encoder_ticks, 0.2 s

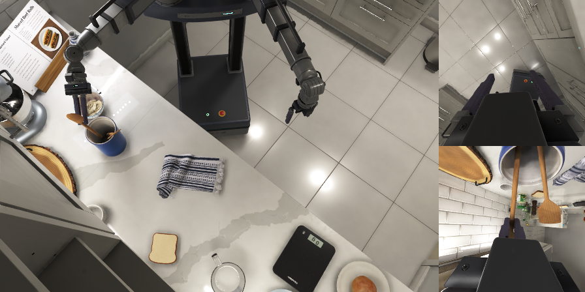R joints 42 49 52 53 -49 116, 632 -506 273, 89 1 -45, 0 100 0, 10. L joints 14 79 119 0 -90 0, 631 318 142, 1 1 -100, 25 -97 0, 80. Torso joints 801. Camera 1161 -50 1343, -34 3 -94, 9 100 0
2530,49,52,2654,1490,3371,10,2210,79,119,2045,1028,2051,80,801

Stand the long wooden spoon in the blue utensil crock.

2533,48,51,2669,1493,3360,0,2211,79,119,2045,1029,2050,80,773
